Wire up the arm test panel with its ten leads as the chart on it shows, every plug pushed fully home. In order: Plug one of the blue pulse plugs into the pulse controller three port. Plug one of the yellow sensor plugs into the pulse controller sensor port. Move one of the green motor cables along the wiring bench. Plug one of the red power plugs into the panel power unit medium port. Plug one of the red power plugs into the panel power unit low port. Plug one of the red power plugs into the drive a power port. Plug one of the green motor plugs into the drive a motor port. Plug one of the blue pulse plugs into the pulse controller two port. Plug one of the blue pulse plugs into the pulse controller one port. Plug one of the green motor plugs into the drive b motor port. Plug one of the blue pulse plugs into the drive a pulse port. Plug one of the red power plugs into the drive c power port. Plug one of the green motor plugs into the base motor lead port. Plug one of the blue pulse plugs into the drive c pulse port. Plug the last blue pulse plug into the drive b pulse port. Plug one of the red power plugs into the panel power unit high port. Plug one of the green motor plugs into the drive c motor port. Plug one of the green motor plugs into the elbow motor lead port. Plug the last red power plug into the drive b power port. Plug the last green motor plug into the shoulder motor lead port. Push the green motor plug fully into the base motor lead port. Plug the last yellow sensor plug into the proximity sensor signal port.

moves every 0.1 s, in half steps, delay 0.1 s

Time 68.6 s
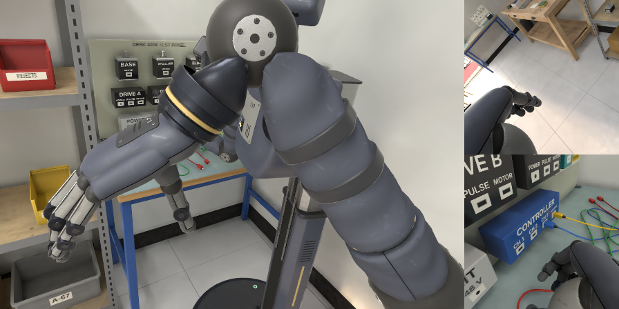C527 R435646585455578543569500572019t514523624i515571626m506543574r490540566l478540559e510640524 L480559315500600500597500522096t515512623i521394624m504394625r487393622l472396602e559568311

R416510431503486505500e456500472
R419518434503488505500e460500473
R426528439503488503500e469500475
R445536454503488503500e483500482
R465538470501490504500e498500499
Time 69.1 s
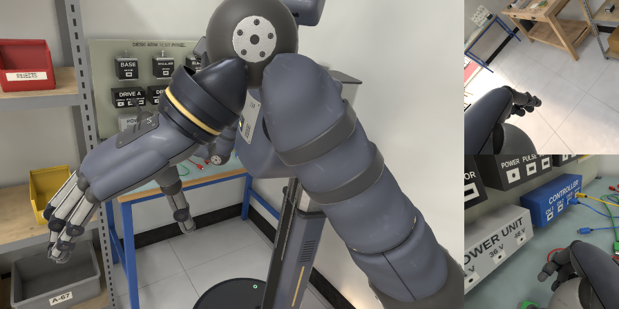C527 R414652568448575540560499580019t514523624i515571626m506543574r490540566l479539560e500640517 L480559314500600500597500522096t515512623i521394624m504394625r487393622l472396602e559568311

R484526486e504500507
hold
hold
hold
R502514516500502500500
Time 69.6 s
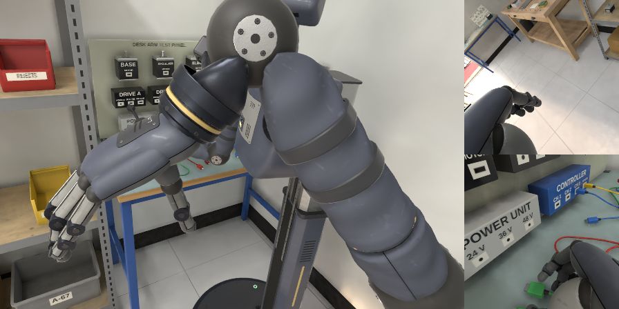C527 R412655566446575539559500581019t514523624i515571626m506543574r490540566l479539560e501640518 L480559315500600500597500522096t515512623i521394624m504394625r487393622l472396602e559568311

R504530532
R505540536500504500500
R504542530
R503536518
R502526508
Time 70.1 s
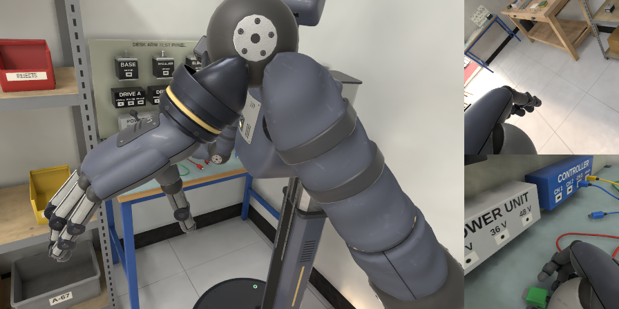C527 R413664574447574540560500580019t514523624i515571626m506543574r490540566l479539560e502640519 L480559315500600500597500522096t515512623i521394624m504394625r487393622l472396602e559568311

R501514502
hold
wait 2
Rt500505500i500494500
hold
Ri500494500
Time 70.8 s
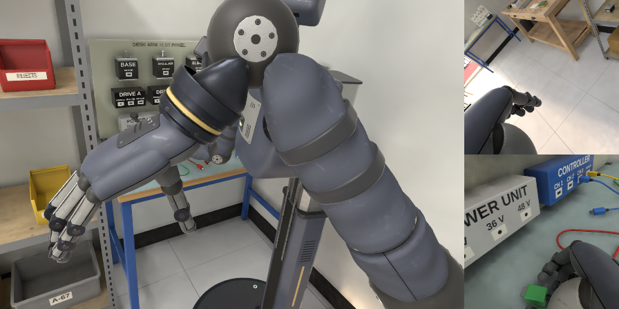C527 R413666574447574540560500580016t516525624i515569626m506543574r490540566l479539560e502640519 L480559314500600500597500522096t515512623i521394624m504394625r487393622l472396602e559568311

Rt499504500i500494500
Rt499504500i500494500
Rt499504500i500493500
Rt499505500i500492500
Rt500508498i501490497m500500499
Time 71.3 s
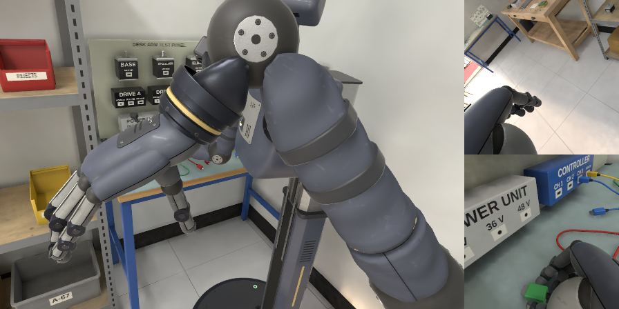C527 R413666574447574540561500580009t516529625i515563627m506543574r490540566l479539560e502640519 L480559314500600500597500522096t515512623i521394624m504394625r487393622l472396602e559568311

Rt502523491i504475489m500500497r500500498l500500498
Rt505537482i508464479r500500497
Rt505541479i508462477m500500497l501500497
Ri508462477m500500497r500500497
Rt504537483i508465481m500500497r500500497l501501497
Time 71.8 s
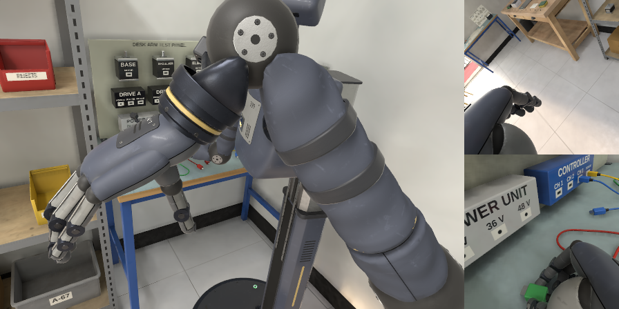C527 R413666574447574540560500580006t516531624i516560625m506544571r490540563l479539557e502640519 L480559314500600500597500522096t515512623i521394624m504394625r487393622l472396602e559568311

R503490497500498500500t503531487i506470485m500500497
R508470490500494500500t501524491i504477490m500500497r500500497l500500498
R514452474500488500500t501520493i503481493m500500497r500500497l500500498e527502508
R518442456500480500500m500500497l500500498
R522452443502472499500t502522492i503478491m500500497r499501498l500501498
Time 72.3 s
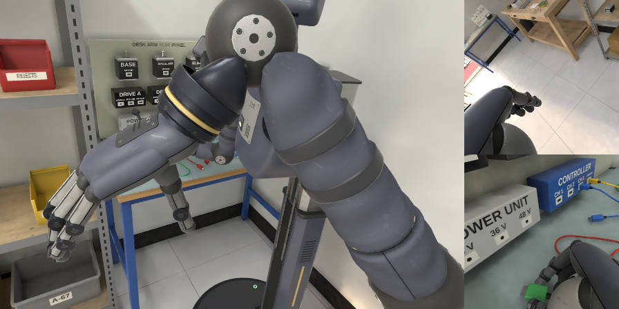C527 R416657568443575535553500585006t515531624i515561626m506544566r491540559l479540553e507640520 L480559315500600500597500522096t515512623i521394624m504394625r487393622l472396602e559567311

R527470435500468500500t503526490i505473488m500500497
R530486432500466500500t503529488i506470485m500501498l500501499e572500514
R531496430500464500500t504533486i507466483m500501498r500501499l500501499e576492532
R534502431500464500500t505536483i507463480e577488534
R534506431500464500500t505540480i508461477r500501499l500501499e572486525
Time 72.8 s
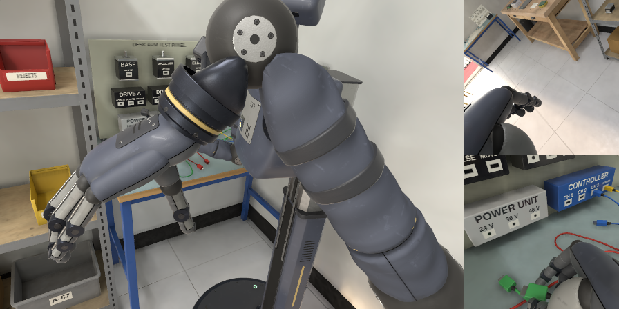C527 R424653549435575516524500597006t515531624i516560626m506545563r490541557l478541551e526640524 L480559315500600500597500522096t515512623i521394624m504394625r487393622l472396602e559568311

R529504430500464500500r500501499e567484518
R528502431498464501500t505537482i508463479e560486509
R528504433498464501500t504530488i506470486m500500499r500501499e560486501
R530510434500464500500t503522493i504477491m500501499r500501499l500501499e560480507
R527524445500468500500t503519494i504480492m500500499e553476515
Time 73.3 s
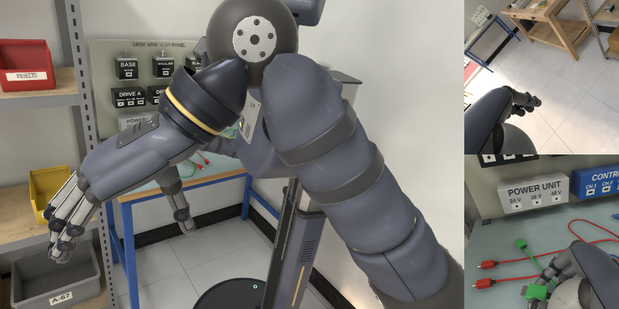C527 R432655530434575494491500600007t515531624i516560626m506545562r490542556l478542551e543636527 L480559314500600500597500522096t515512623i521394624m504394625r487393622l472396602e559567311

R519548462500476500500t503522493i504478491e541480514
R511556479500484500500t503520493i501479492m500500501l500499500e527486509
R504548491500490500500m500500501e514492507
R499530498t504520493i501480492
Rl501500501
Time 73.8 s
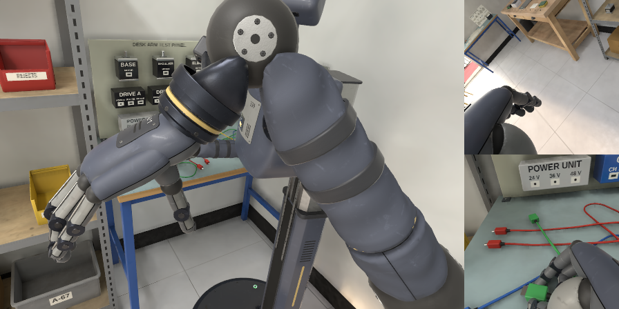C527 R434666524435575485477499597007t515531624i515561626m506545562r490543555l478542550e549632529 L480559315500600500597500522096t515512623i521394624m504394625r487393622l472396602e559568311

Rt502520494i504478492
hold
Rt501522492i504476490
Rt502520494i504479492m500500501r499500501
Rt501509497i499490495m500499505r500498503l500500503
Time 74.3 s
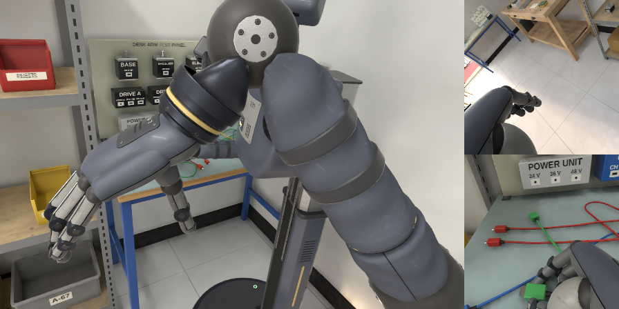C527 R434666524435575485477500597006t515531624i525559626m506545562r490543556l478542551e549632529 L480559315500600500597500522096t515512623i521394624m504394625r487393622l472396602e559568311

Rt500496500i491505499m500499507r500498505l501498506
Rt500492500i495510499m500497509r500498506l501497507
Rt499491500i497510499m500499508
R500502500t499491501i497508500m500500502l500499505
Rt499493500i499502500m500501502r500500502
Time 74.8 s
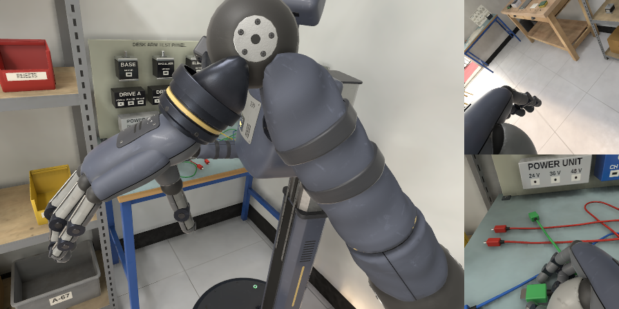C527 R435666524435575485477500597018t516524624i515571625m506543573r490540563l479539559e549632529 L480559315500600500597500522096t515512623i521394624m504394625r487393622l472396602e559568311

Rr500500502l500500503
Rt498496500r500500503
Rt499500500l501500500
R498488501t500508499i501494499m500500499r500500501l500500498
R499462502500502500500t500515497i501487497m500500497r500500497l501500497
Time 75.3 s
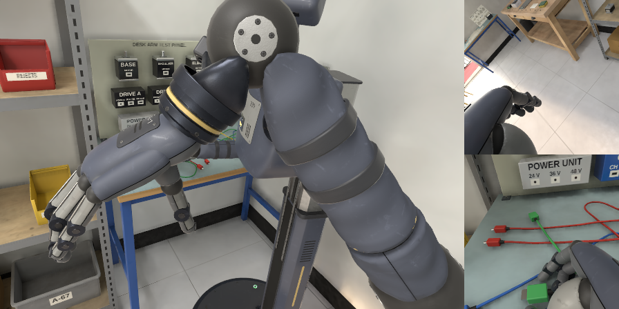C527 R435665524435575485477500597019t515522624i515570625m507543574r490540566l479539561e549633529 L480559315500600500597500522096t515512623i521394624m504394625r487393622l472396602e559568311

R489444513501510502500t501521495i502482495
R478444526500522500500t499495501i499505501m500500502r500500501l500501500e458520488
R466460538500530500500m500500502r500500502l500500501e439528479
R458484546500534500500m500500502e430528477
R457500548500538500500m500500501r500500501e423524483
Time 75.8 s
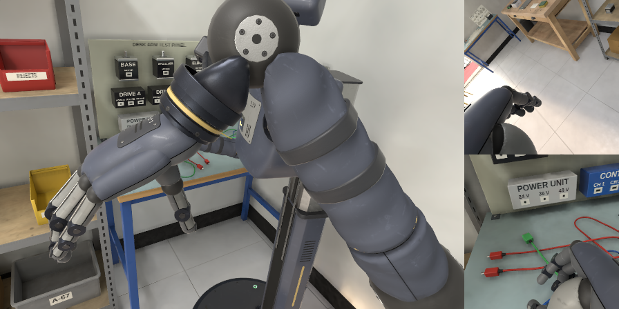C527 R428654532433575498497500600017t515524624i515570625m507543574r490540565l479539559e537638525 L480559314500600500597500522096t515512623i521394624m504394625r487393622l472396602e559568311

R456502546500538500500e420516494
R456500546500538500500e419512490
R457500548500538500500
R456500546500536500500
R456498546500536500500
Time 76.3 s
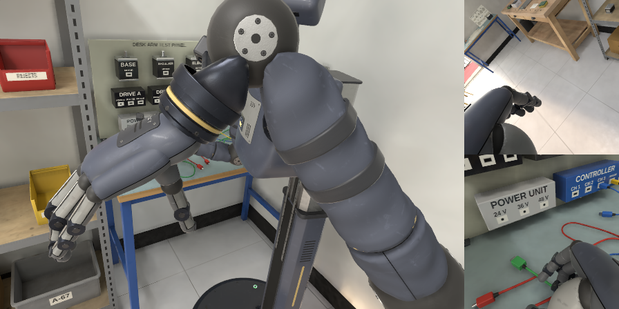C527 R416655546437574521532500595019t515523624i515571625m507543574r490540566l479539560e515641521 L480559315500600500597500522096t515512623i521394624m504394625r487393622l472396602e559568311

R456498546500536500500
R458498546500536500500
R465498540500532500500e426486494
R473498532500524500500
R485500521500516500500
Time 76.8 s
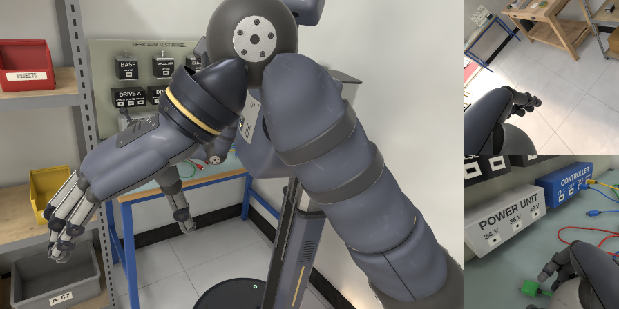C527 R406654557446574539559500581019t515523624i515571625m507543574r490540566l479539560e495638517 L480559315500600500597500522096t515512623i521394624m504394625r487393622l472396602e559568311

hold
hold
R500498500
hold
hold
R497516513
